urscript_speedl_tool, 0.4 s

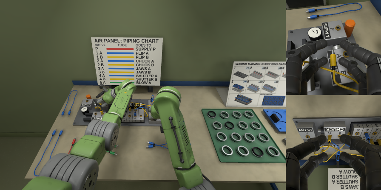R 80 564 406, 0 91 42, -100 0 0, 22, tips 19 -19 147, 18 19 146, -18 20 147, -18 -19 146. L -278 654 583, -78 60 18, 23 0 97, 21, tips 18 18 147, 18 -18 146, -18 -18 147, -18 18 147. Base. Head 0 46. Camera 741, 0 72 70, 100 0 0

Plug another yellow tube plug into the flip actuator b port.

speedl(in_tool([0.000, -0.001, 0.000, 0.00, 0.00, 0.00]), a=5) # right
rq_move(210) # right
set_thumb([0.000, 0.000, 0.000]) # right
set_index([0.000, 0.000, 0.000]) # right
set_middle([0.000, 0.000, 0.000]) # right
set_ring([0.000, 0.000, 0.000]) # right
speedl(in_tool([-0.002, 0.002, 0.001, 0.00, 0.04, 0.00]), a=5) # left
rq_move(212) # left
set_thumb([0.000, 0.000, 0.000]) # left
set_index([0.000, 0.000, 0.000]) # left
set_middle([0.000, 0.000, 0.000]) # left
set_ring([0.000, 0.000, 0.000]) # left
set_base([0.000, 0.000, 0.000])
set_head([0.00, 0.00])
